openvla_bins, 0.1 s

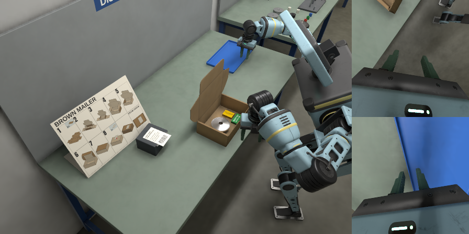R 456 -405 1867, 2 70 72, -84 -38 39, 30. L 316 88 1177, 3 70 71, 99 9 -12, 60. Base. Camera 1102, -2 -70 -72

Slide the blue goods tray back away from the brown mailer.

128 131 131 128 128 128 70 128 128 128 128 128 128 139 128 128 128
